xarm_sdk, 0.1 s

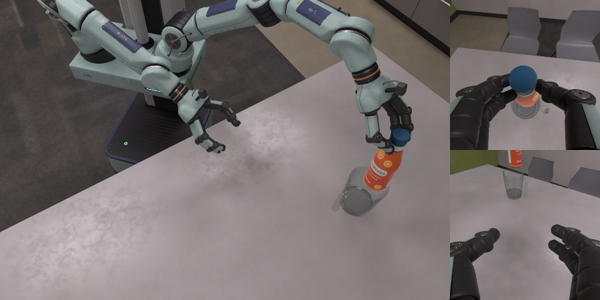R 453 514 196, 19 82 -53, 98 -22 1, 89, tips 0 -57 177, 15 56 178, -15 55 178. L 474 959 363, 35 61 -71, 87 -49 0, 30, tips 0 27 177, 15 -26 178, -15 -25 177. Camera 1087 688 1085, -54 -15 -83, -27 96 0
right.set_servo_cartesian([452.8, 513.7, 196.5, 179.0, -57.8, 78.4])
right.set_gripper_position(499)
right.move_thumb(0.0, -56.6, 176.8)
right.move_index(15.2, 55.7, 178.4)
right.move_middle(-15.2, 55.1, 177.9)
left.set_servo_cartesian([474.3, 958.9, 363.4, 179.6, -44.7, 60.9])
left.set_gripper_position(165)
left.move_thumb(0.0, 26.7, 176.5)
left.move_index(15.2, -25.8, 177.8)
left.move_middle(-15.2, -24.9, 177.0)

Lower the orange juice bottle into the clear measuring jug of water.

right.set_servo_cartesian([452.7, 513.3, 196.8, 179.0, -57.8, 78.4])
right.set_gripper_position(504)
right.move_thumb(0.0, -56.9, 176.8)
right.move_index(15.2, 56.3, 178.3)
right.move_middle(-15.2, 55.5, 177.9)
left.set_servo_cartesian([472.1, 959.7, 357.9, 180.1, -44.3, 60.5])
left.set_gripper_position(81)
left.move_thumb(0.0, 5.8, 169.0)
left.move_index(15.2, -9.3, 172.2)
left.move_middle(-15.2, -9.4, 171.9)
